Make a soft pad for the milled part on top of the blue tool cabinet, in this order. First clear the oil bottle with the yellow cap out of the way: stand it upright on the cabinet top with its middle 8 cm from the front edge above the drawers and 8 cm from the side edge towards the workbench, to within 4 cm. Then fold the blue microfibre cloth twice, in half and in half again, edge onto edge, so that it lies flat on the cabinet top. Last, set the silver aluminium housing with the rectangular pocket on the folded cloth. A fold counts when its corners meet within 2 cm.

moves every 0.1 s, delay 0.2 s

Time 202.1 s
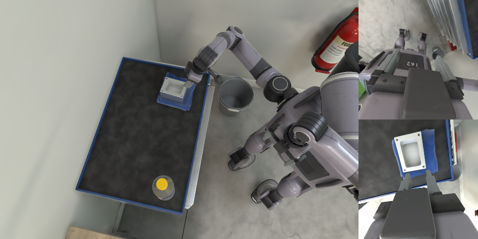C568 R506735388471595509530500595040e556720435 L576697300500600501445499584094e630659255

R506495495501500502500e502494499
R506497496501500502500e502497500
R506496495e502495500
R509493492501500503500e505485501
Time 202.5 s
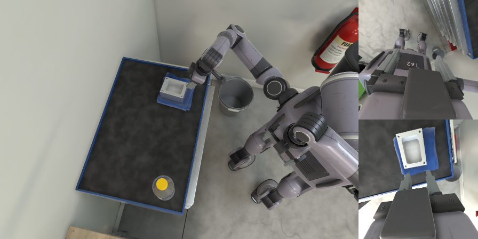C568 R509733385469594510530500595040e556717435 L576697300500600501445499584094e630659255

R513490489501500504500e511474503
R512492491501500503500
hold
R500500499
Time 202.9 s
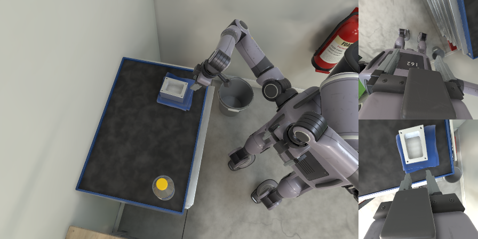C568 R513730382464593512531500595040e559709435 L576697300500600501445499584094e630659255

hold
hold
hold
hold
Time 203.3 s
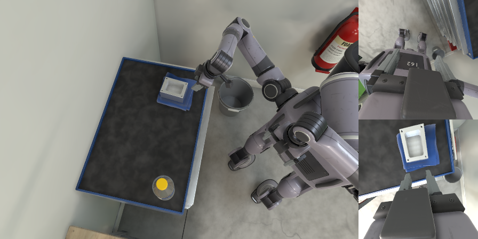C568 R513730382464593512531500595040e560709435 L576697300500600501445499584094e630659255

hold
hold
hold
hold
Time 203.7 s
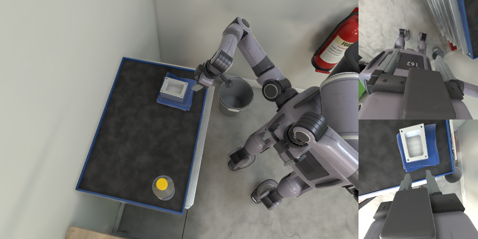C568 R513730382465593511531500595040e560709435 L576697300500600501445499584094e630659255

hold
hold
hold
hold
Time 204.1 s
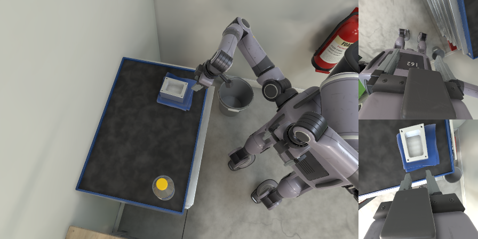C568 R513730382465593511531500595040e560709435 L576697300500600501445499584094e630659255

done
